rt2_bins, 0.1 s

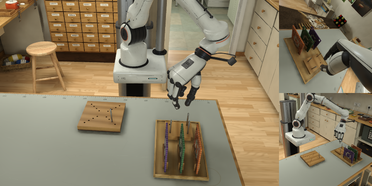R 593 206 135, 0 -1 -100, 45 -89 1, 11, tips 22 43 177, 22 90 178, 9 62 106, -14 57 94, -30 55 85. Base. Camera 1461 37 772, -83 0 -56, 0 100 1

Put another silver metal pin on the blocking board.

0 128 134 124 128 128 128 242 128 128 128 128 128 128 128 128 128 128 128 128 128 128 128 128 128 128
